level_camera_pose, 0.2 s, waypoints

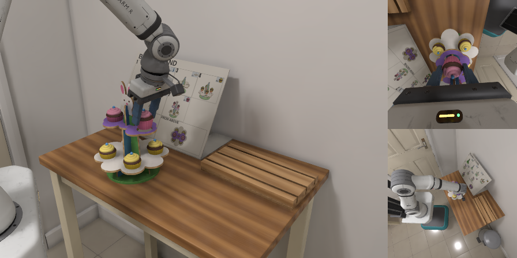R -135 363 856, -27 94 22, -62 0 -78, 50. Base. Camera 553, 0 42 91, 100 0 0
R466591464473594522438500422050 B500500500

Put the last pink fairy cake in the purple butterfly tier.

R466593464473594522438501422047
